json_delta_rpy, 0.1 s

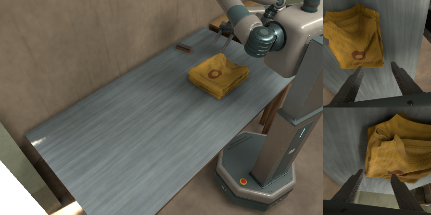R 556 32 146, -23 73 -65, -96 -28 2, 70. L 317 -7 287, -2 47 -88, -97 -22 -10, 70. Base. Camera -603 1088 1185, 61 -32 -73, -49 -87 -3

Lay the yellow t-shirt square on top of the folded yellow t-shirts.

{"right": {"position": {"x": 5.6, "y": 2.0, "z": 12.7}, "rotation": {"roll": -1.8, "pitch": -0.2, "yaw": 0.4}}, "left": {"position": {"x": -1.0, "y": -0.3, "z": 0.6}}}
